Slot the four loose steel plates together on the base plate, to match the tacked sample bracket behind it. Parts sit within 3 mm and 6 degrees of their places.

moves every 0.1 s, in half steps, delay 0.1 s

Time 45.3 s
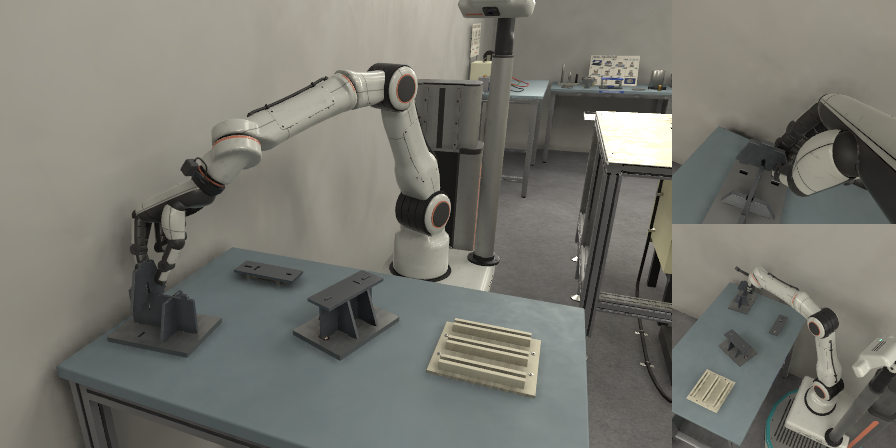C522 R416610470488593466407501536000t521556676i534576678m509578677r486561580l469559572e532534552

R502528502
R502526502
R502522502
R504518500
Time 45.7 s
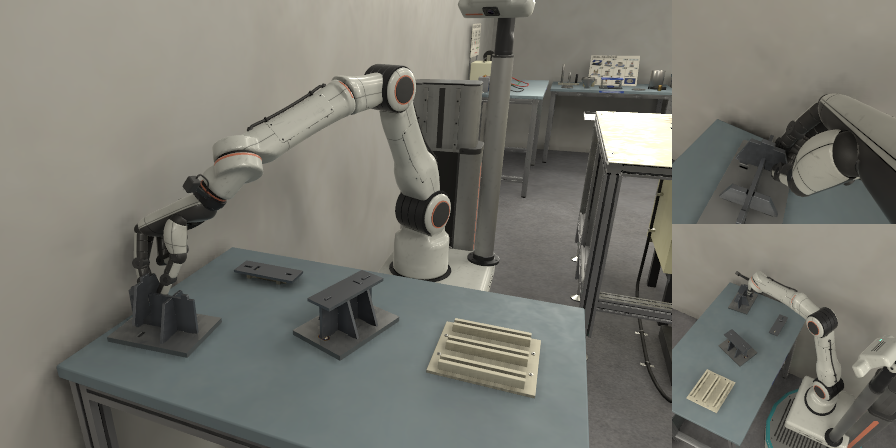C522 R416617470488593466407501536000t521556676i534577678m509578677r486561580l469559572e531535552

R504510500
R502506502
R502506502
R502506502
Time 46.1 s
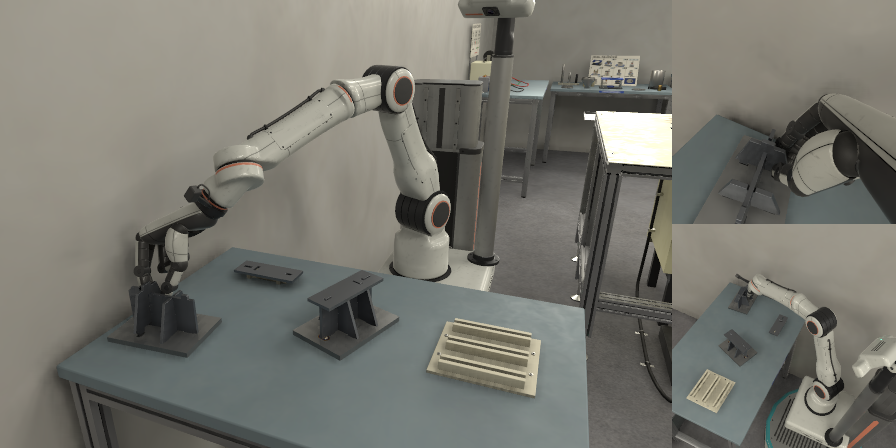C522 R416620470487593466407501536000t521556676i534577678m509578677r486561580l469559572e531535551

R502506500
R504506500
R504504500
R504502502
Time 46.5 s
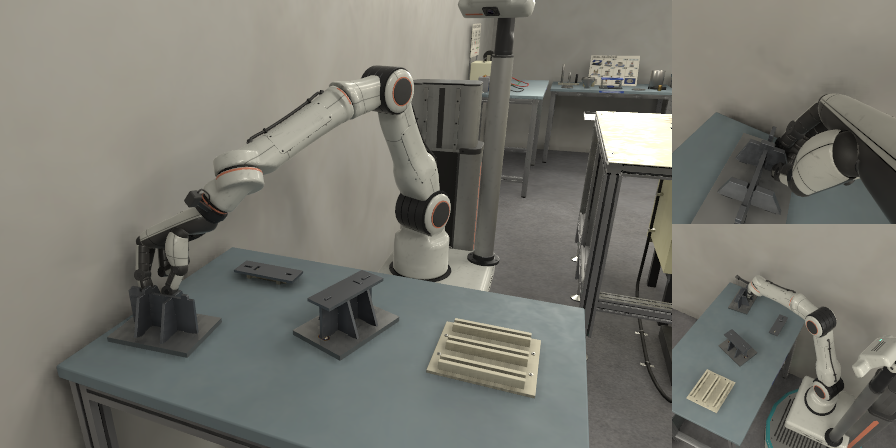C522 R416622470487593466407501536000t521557676i534577678m509578677r486561580l469559572e530535551

Rt502531487i496481492
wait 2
R504500500t501516495i497491497m499492497
R504498500t499500500i499500500m500499500
Rt500499500i499501500m500501500
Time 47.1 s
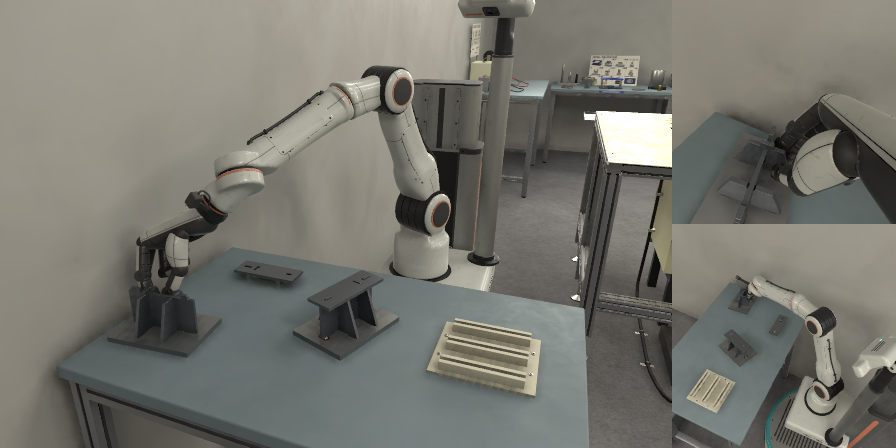C522 R416622470487593466407500536001t521555676i535578679m509579678r486561580l469559572e530535551

Rt500499499i500501499m500501499
Rt500499499i500501499m500502499
Rt500498500i500502500m500502500
Rt500494500i500507499m500506500r500499502l501498504
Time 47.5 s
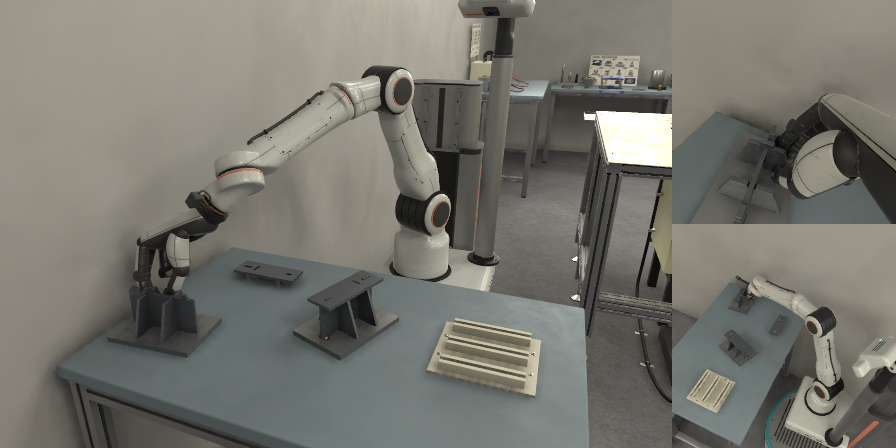C522 R416622470487593465407501536006t521554676i535580678m509582677r486561580l469559572e531535551

Rt500494501i499507500r500497509l500498504
Ri499504500m500503501r500499507l501497508
R500484502i499500500m500499500r500499504
R500466502t501500500m500498500r500500503l501500504
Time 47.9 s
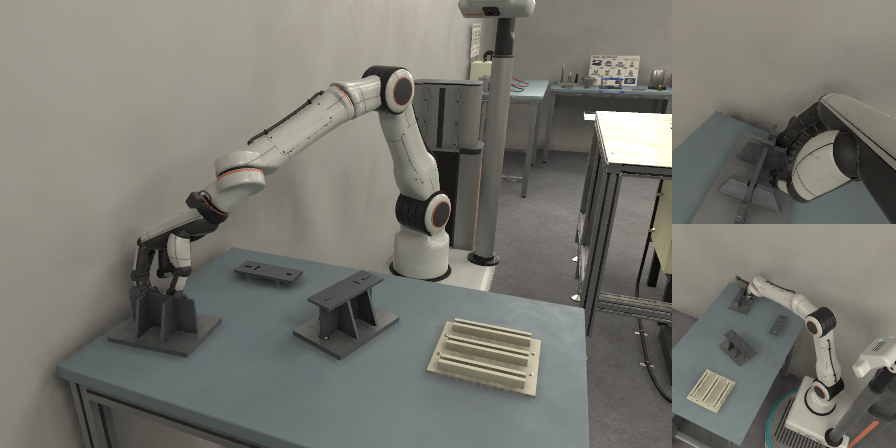C522 R416621470487593465407501536017t520548677i534586678m509586678r486559587l469556580e531535551

R502438502r500500503l501500503
R504416502t501498500i500501500m500502500r500500503
R518408518502496500500t500492500i500507500m500508500r500500503l500500502
R537422536504490498500t500487500i500512500m500513500l500500502
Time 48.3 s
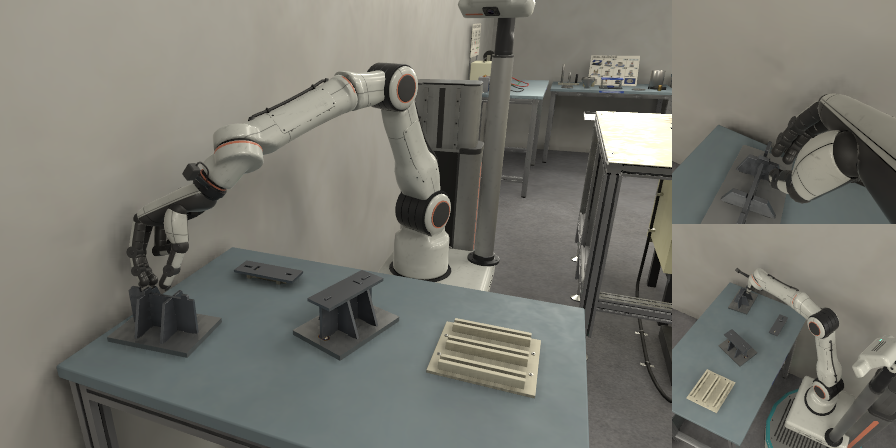C522 R418605472488593466406500535022t521545677i533588678m509588677r486558591l470556583e535533555

R546444547506478499500t500484500i500516500m500516500r500499502
R550466549508464497500t500483500i500517500m500516500
R546484547510456497500t500488500i500512500m500512500r500499501
R540490540510456497500
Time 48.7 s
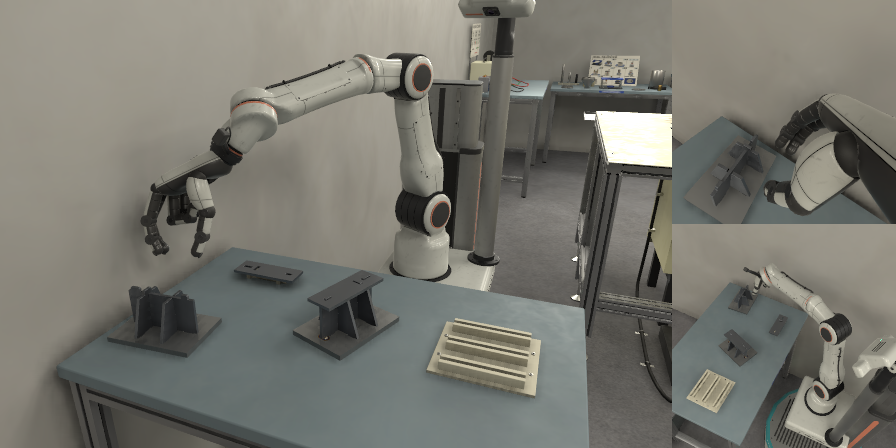C522 R428597482496595470401500511062t521525677i534608678m509608678r486557593l469556585e545529565

R537494538510458499500
R537496536508458499500
R537498536508460499500
R535498533510460501500
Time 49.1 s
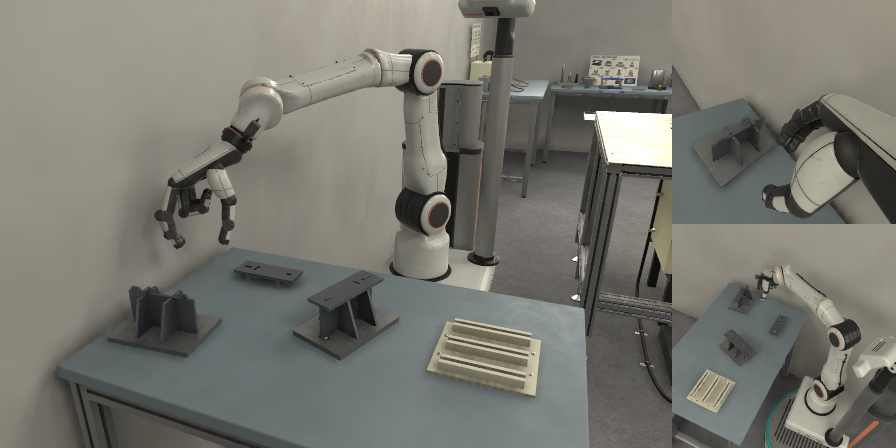C522 R435596489504597476401500483066t521523677i534610678m509610678r486557594l469556585e550528570

R535498533510460501500
R537498534510460503500
R539500534508460503500
R539500536508458503500
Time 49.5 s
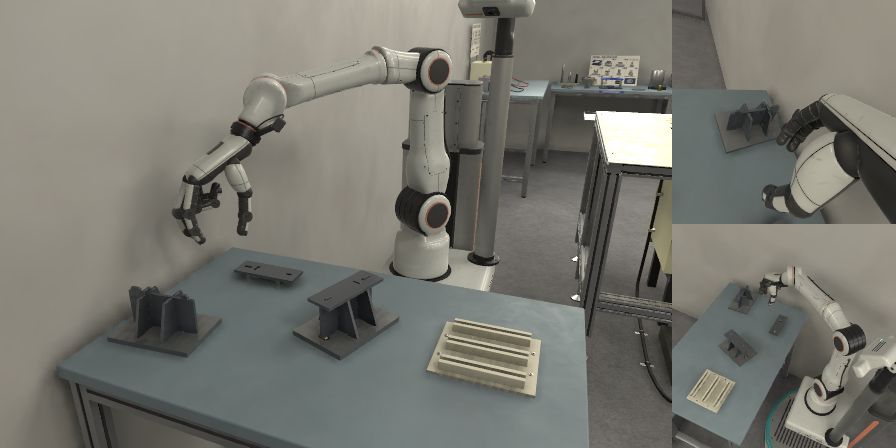C522 R445596497507599486413499451066t521523677i534610678m509611678r486557594l469556585e558527575

R539502536510458503500
R541504536510456505500
R543508538508456505500
R543516538508454505500
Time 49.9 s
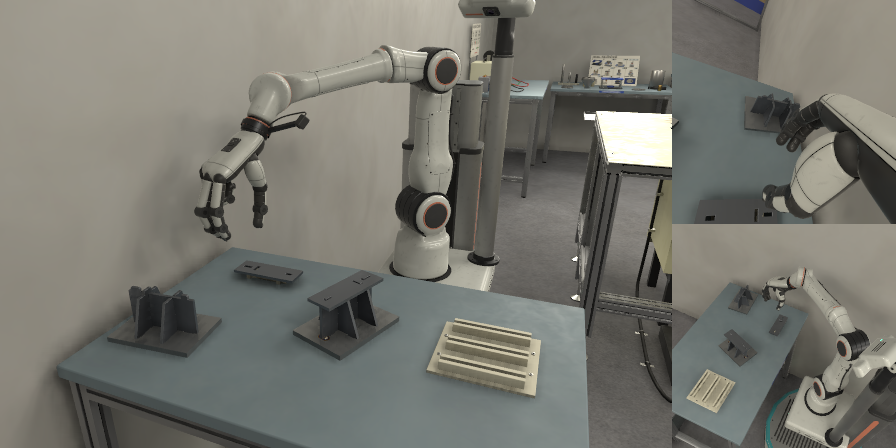C522 R453597506504600494434499425066t521523677i534610678m509611678r486557594l469556585e563527578

R543534536507456507500
R543554536505458507500
R533562529504470502500
R520564520
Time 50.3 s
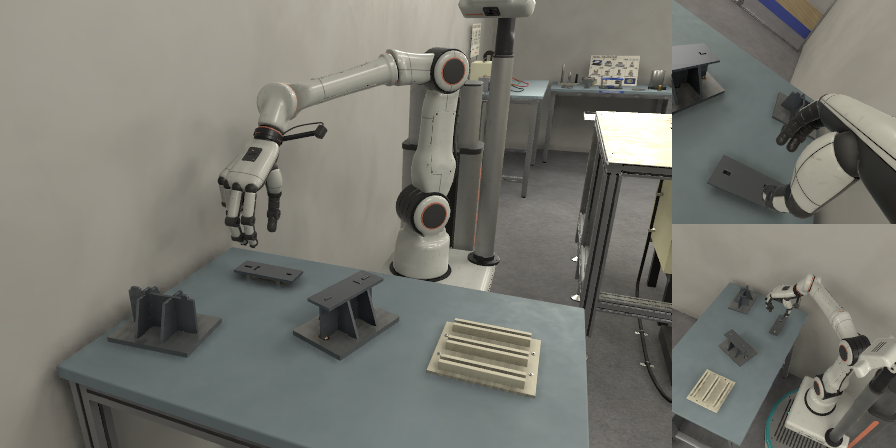C522 R462607513499600499459498409066t521523677i534610678m509611678r486557594l469556585e567527579

R507548509502496498500
R504530502
R502514500
hold
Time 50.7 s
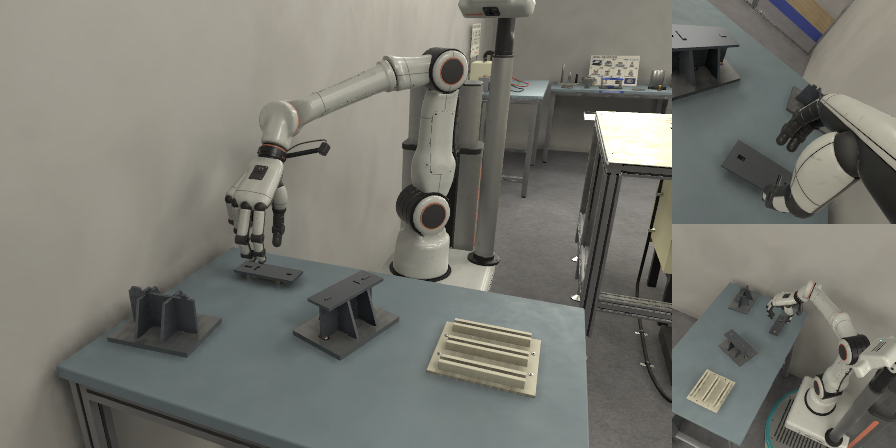C522 R462615514499600500461499408066t521523677i534610678m509611678r486557594l469556585e566527578

hold
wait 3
R498500500
hold
hold
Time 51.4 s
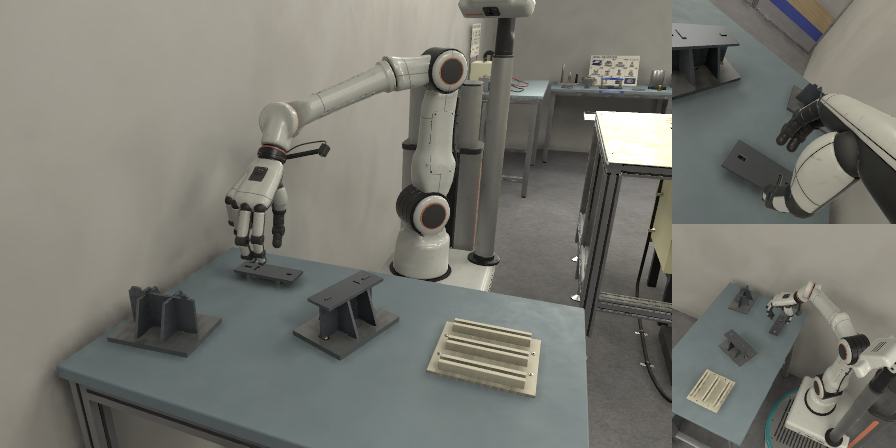C522 R462615514500600500461500408066t521523677i534610678m509611678r486557594l469556585e566527578

hold
R500508502
R500520504
R500536504
R498548502
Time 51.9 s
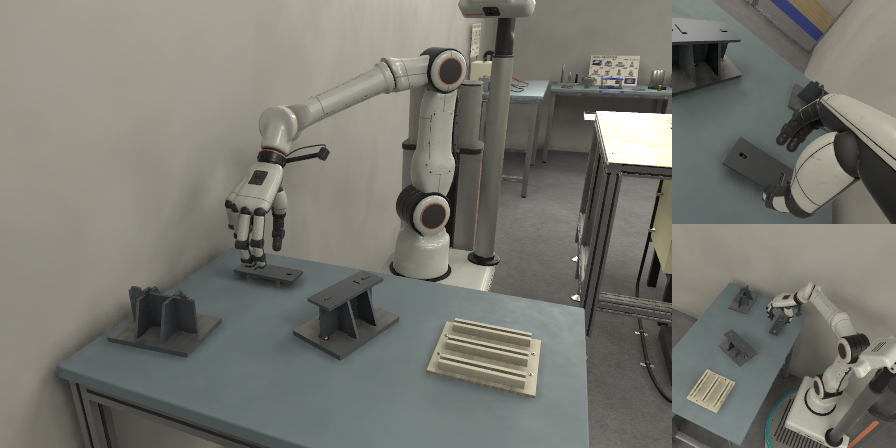C522 R462619515500600500461500408066t521523677i534610678m509611678r486557594l469556585e565527578

R500544500
R502532500t500505500i500498500m500498500
R500518502t500511500i500492500m500492500
R500510500t500512500i500488500m500489500
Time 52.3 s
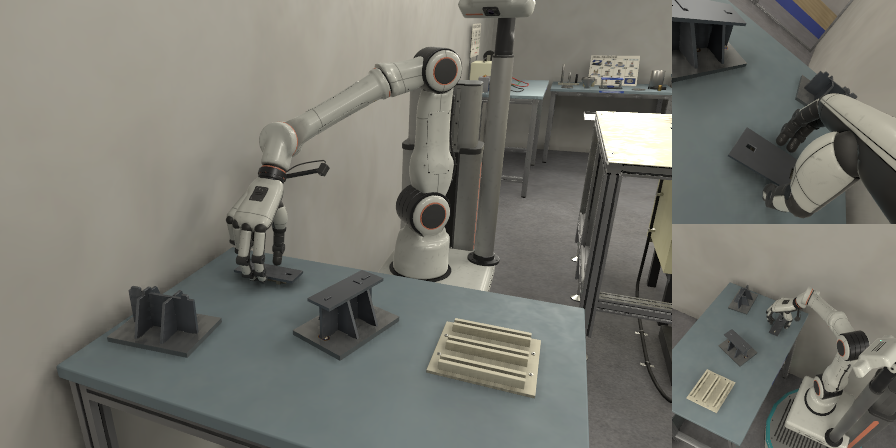C522 R462627515500600500461500408057t521528677i534607678m509607678r486557594l469556585e562527577

R500504500t500504500m500490500
Rt500504499i500499500m499499500
Rt501519496i499494499m499494498r500500497l501500497
Rt503532492i498488497m499489496r500500496l501501496
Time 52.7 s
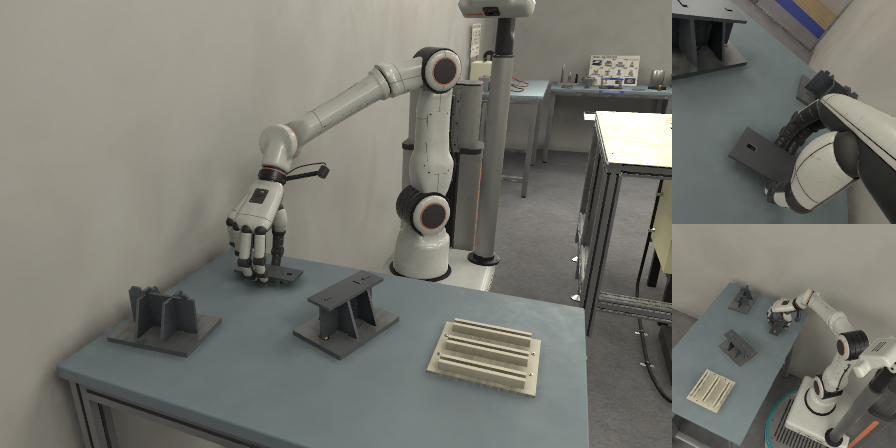C522 R462628515500600500461500408050t521531677i534602678m509603678r486557593l470556584e562527577

Rt503535490i498484496m500486495r500500496
Rt503536490i498482496m500483495r500500496l501501496
Rt503535490r500500496
Rm499484495r500501496l501501497
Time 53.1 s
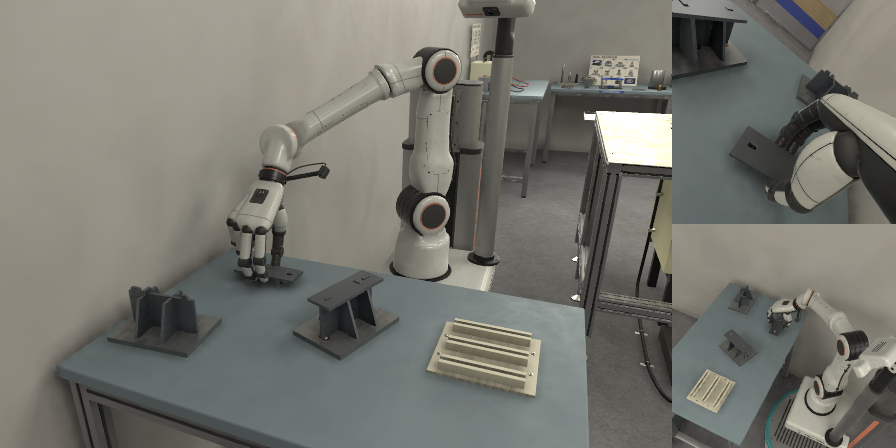C522 R462628515500600500461500408048t521533677i533602678m509602678r486557587l470557579e562527577

R500498500t503533490i499484496m499485495r500501496l500501497
R500482500
R500460500t503532491r500501496l500501497
R496428496t503531492l500501497
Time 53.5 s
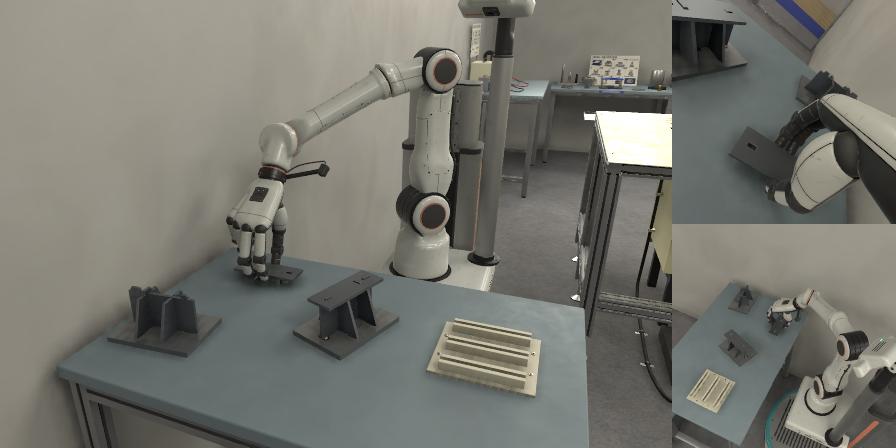C522 R462624515500600500461500408048t521533676i534602678m509602678r486558583l470558575e563527577

R489404487m500486496r499501497l500501497
R477400470500498498500t502530492i498485497r499502498
R462408452500496498500
R448432435500496500500t502529493i498486497m499487496r500502499
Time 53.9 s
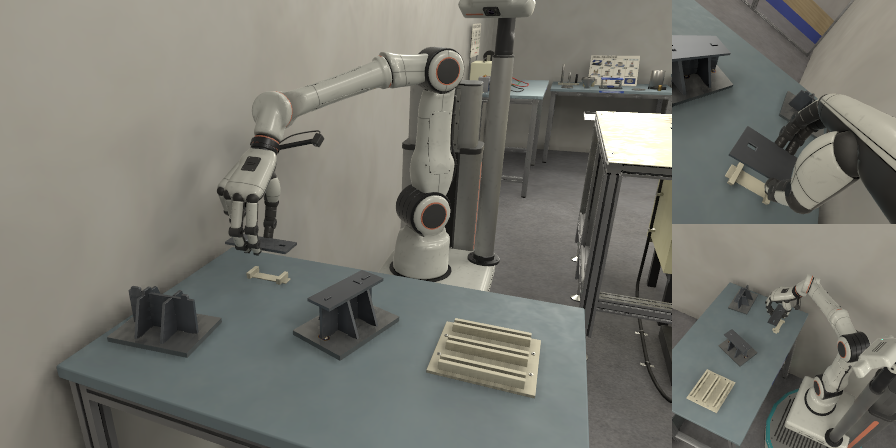C522 R457604509500600500462500407048t521533677i534602678m509602678r486560580l469559572e561527577

R439454422500496500500t502528493
R434474415500496500500
R432488413498496500500
R432496411498496502500
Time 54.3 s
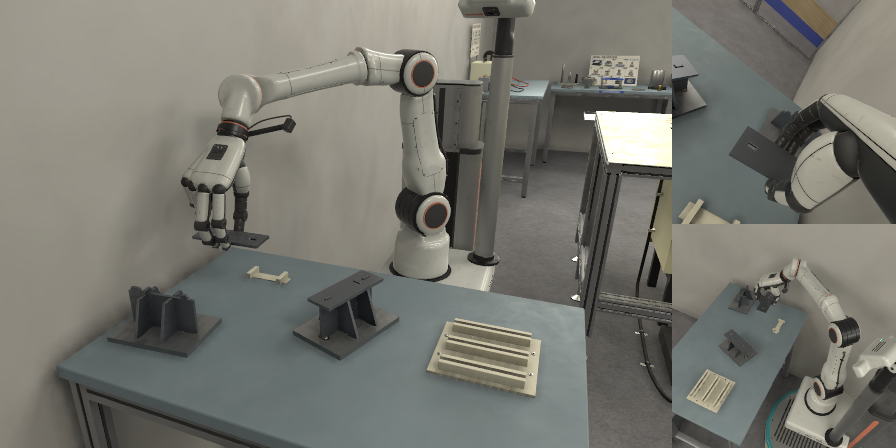C522 R443598491501600501465502406048t521533677i533602678m509602678r486561579l469559572e542529568

R432498411496496504500
R432498411496496504500
R434502417
R441512424496498502500
